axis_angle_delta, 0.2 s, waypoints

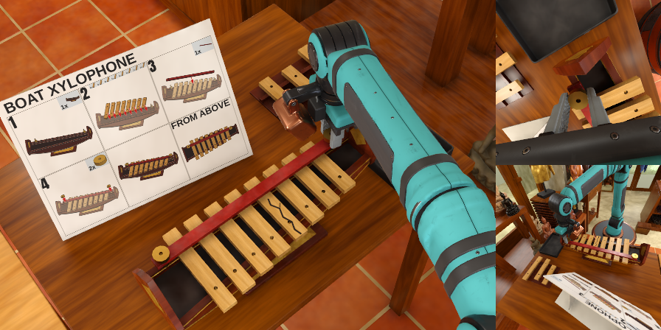R 767 -162 138, 0 0 -100, -99 11 0, 27. Camera 160 292 1140, 52 -24 -82, -49 -87 -5

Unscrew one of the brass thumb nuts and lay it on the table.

position: 0.0 0.0 0.2; rotation: 0.00 0.00 1.00 32.0; gripper: 1.9
